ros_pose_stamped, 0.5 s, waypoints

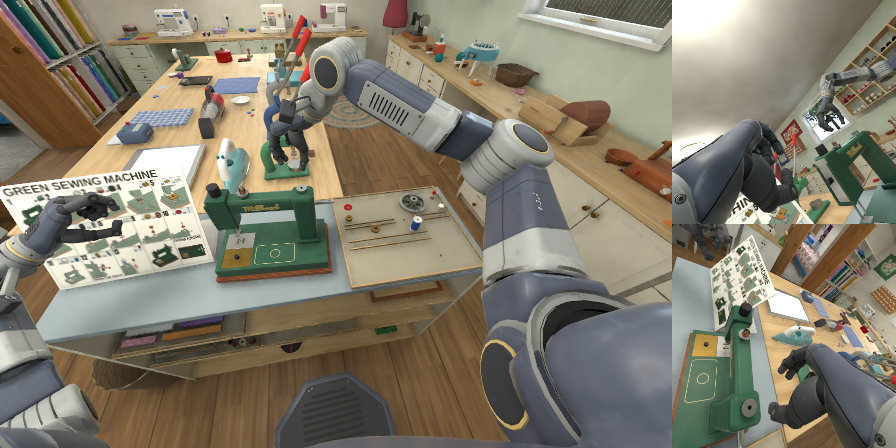R 586 -3 306, 1 0 -100, 66 75 0, 43, tips 15 18 124, 24 77 126, 6 76 125, -10 40 66, -21 39 59. L 515 364 273, 46 -79 -41, -23 34 -91, 12, tips 17 -28 106, 17 -66 108, 6 -43 74, -10 -40 66, -21 -39 59. Base. Head -11 50. Camera 110 -14 624, 63 -13 -77, -20 -98 0
right_pose: {position: {x: 0.5855, y: -0.0031, z: 0.3059}, orientation: {x: 0.354, y: 0.935, z: 0.000, w: 0.003}}
right_gripper: {position: 0.0428}
right_thumb: {thumb_x: 0.0150, thumb_y: 0.0185, thumb_z: 0.1243}
right_index: {index_x: 0.0238, index_y: 0.0765, index_z: 0.1256}
right_middle: {middle_x: 0.0059, middle_y: 0.0759, middle_z: 0.1253}
right_ring: {ring_x: -0.0099, ring_y: 0.0399, ring_z: 0.0660}
right_little: {little_x: -0.0211, little_y: 0.0395, little_z: 0.0593}
left_pose: {position: {x: 0.5152, y: 0.3640, z: 0.2729}, orientation: {x: -0.229, y: 0.807, z: -0.527, w: 0.136}}
left_gripper: {position: 0.0118}
left_thumb: {thumb_x: 0.0174, thumb_y: -0.0278, thumb_z: 0.1061}
left_index: {index_x: 0.0175, index_y: -0.0659, index_z: 0.1078}
left_middle: {middle_x: 0.0064, middle_y: -0.0434, middle_z: 0.0738}
left_ring: {ring_x: -0.0098, ring_y: -0.0404, ring_z: 0.0662}
left_little: {little_x: -0.0214, little_y: -0.0393, little_z: 0.0592}
base: {forward: 0.0000, left: 0.0000, turn_left: 0.000}
head: {pan: -0.200, tilt: 0.869}

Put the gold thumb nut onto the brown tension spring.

right_pose: {position: {x: 0.6068, y: -0.0950, z: 0.2580}, orientation: {x: 0.278, y: 0.961, z: 0.001, w: -0.001}}
right_gripper: {position: 0.0342}
right_thumb: {thumb_x: 0.0151, thumb_y: 0.0210, thumb_z: 0.1242}
right_index: {index_x: 0.0237, index_y: 0.0723, index_z: 0.1255}
right_middle: {middle_x: 0.0064, middle_y: 0.0727, middle_z: 0.1251}
right_ring: {ring_x: -0.0099, ring_y: 0.0401, ring_z: 0.0655}
right_little: {little_x: -0.0211, little_y: 0.0390, little_z: 0.0588}
left_pose: {position: {x: 0.5151, y: 0.3638, z: 0.2728}, orientation: {x: -0.229, y: 0.807, z: -0.526, w: 0.136}}
left_thumb: {thumb_x: 0.0170, thumb_y: -0.0277, thumb_z: 0.1060}
left_index: {index_x: 0.0175, index_y: -0.0658, index_z: 0.1078}
left_middle: {middle_x: 0.0063, middle_y: -0.0439, middle_z: 0.0731}
left_ring: {ring_x: -0.0098, ring_y: -0.0404, ring_z: 0.0663}
left_little: {little_x: -0.0212, little_y: -0.0393, little_z: 0.0586}
base: {forward: -0.0002, left: -0.0001, turn_left: -0.001}
